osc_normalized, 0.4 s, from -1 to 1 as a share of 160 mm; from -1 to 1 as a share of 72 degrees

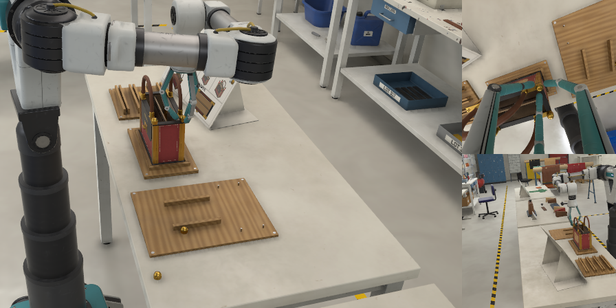R 397 30 160, 0 0 -100, -84 -54 0, 24, tips 0 -18 199, 17 8 199, -15 10 199. Base. Camera -138 -1256 909, 41 75 -53, 90 -43 8

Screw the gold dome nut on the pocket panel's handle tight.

[0.005, 0.001, 0.000, -0.003, -0.005, 0.132, 0.80, 0.000, 0.018, 0.005, -0.024, -0.001, 0.000, 0.012, -0.012, 0.006, 0.000, 0.000, 0.000]
